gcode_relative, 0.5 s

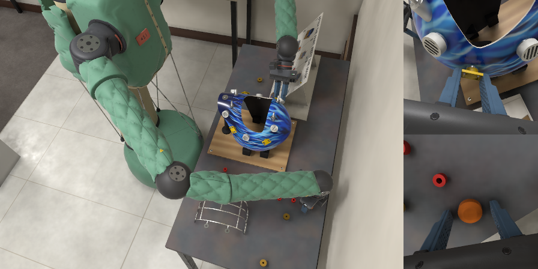R 950 -272 736, 0 0 -100, 34 94 0, 58. L 700 61 895, 14 -68 -72, -79 36 -50, 29. Base. Camera 881 -821 2044, -30 44 -85, 90 43 -10

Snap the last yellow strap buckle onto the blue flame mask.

T1 G91 G1 X0.1 Y0.2 Z-0.3 A0.0 B0.0 C0.0 S21.8
T2 G91 G1 X-0.4 Y-0.2 Z0.4 A0.1 B-0.1 C-0.2 S44.0
